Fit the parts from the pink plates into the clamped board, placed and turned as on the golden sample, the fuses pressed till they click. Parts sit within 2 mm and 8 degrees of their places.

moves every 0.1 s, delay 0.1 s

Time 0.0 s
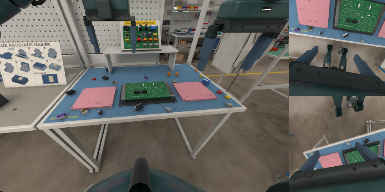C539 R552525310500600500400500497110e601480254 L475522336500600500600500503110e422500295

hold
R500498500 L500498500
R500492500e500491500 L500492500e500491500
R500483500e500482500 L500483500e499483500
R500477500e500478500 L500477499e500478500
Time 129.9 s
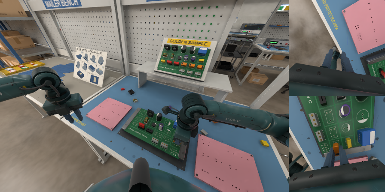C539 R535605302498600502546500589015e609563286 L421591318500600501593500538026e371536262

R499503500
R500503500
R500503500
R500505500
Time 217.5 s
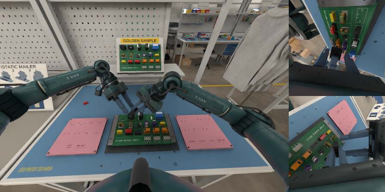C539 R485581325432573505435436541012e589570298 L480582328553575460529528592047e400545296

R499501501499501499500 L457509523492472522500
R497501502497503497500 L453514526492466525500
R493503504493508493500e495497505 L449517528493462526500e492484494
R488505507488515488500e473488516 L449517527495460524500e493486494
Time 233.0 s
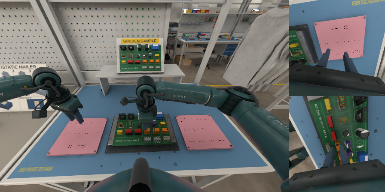C539 R501596315497600502496498600018e575554308 L421592318501600500405501531041e371537262

R564493507
R565494507
R566495507
R566495507
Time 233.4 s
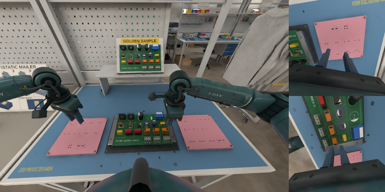C539 R529593318497600502496497600018e599551298 L421592318501600500405501531041e371537262

R566494507
R562494507499500499500
R558496507
R548497505
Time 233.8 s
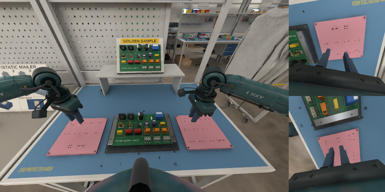C539 R560591322498600502496498600018e621547276 L421592318501600500405501531041e371537262

R533498503
R518499502
R507499502
R502500501
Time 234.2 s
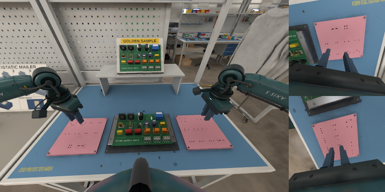C539 R570590323498600502496498600018e625546270 L421592318501600500405501531041e371537262

R500500500
hold
B500501498
B499504492
B498510483
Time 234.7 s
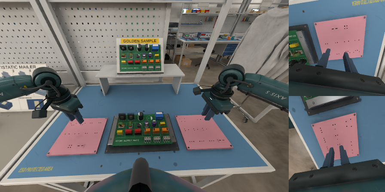C539 R570590323498600502496498600018e625546270 L421592318501600500405501531041e371537262

B497516473
B496521464
B495525456
B495529449
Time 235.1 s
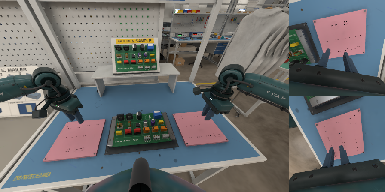C539 R570590323498600502496498600018e625546270 L421592318501600500405501531041e371537262

B495532444
B495535439
B494536437
B494536436
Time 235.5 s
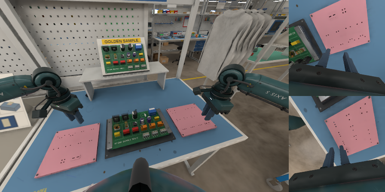C539 R570590323498600502496498600018e625546270 L421592318501600500405501531041e371537262

B495535438
B495534440
B495532443
B495529449
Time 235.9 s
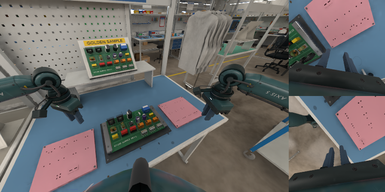C539 R570590323498600502496498600018e625546270 L421592318501600500405501531041e371537262

B495526455
B496521463
B497516471
B498511480
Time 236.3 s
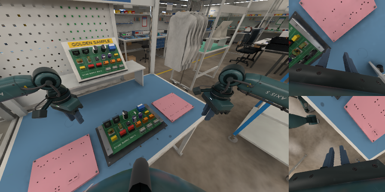C539 R570590323498600502496498600018e625546270 L421592318501600500405501531041e371537263

B499506490
hold
hold
hold
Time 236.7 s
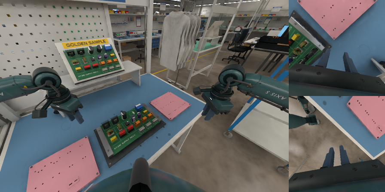C539 R570590323498600502496498600018e625546270 L421592318501600500405501531041e371537262

hold
L499500500500499500534
L493500500501494499500
L484501501502488498500
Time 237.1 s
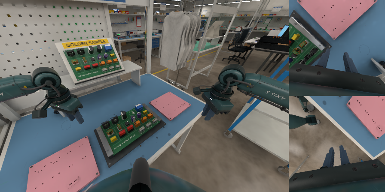C539 R570590323498600502496498600018e625546270 L421592318501600500405501530046e371537262

L470502501504477497500
L457502501506466495500
L448502501506458493500
L443503502506454491500
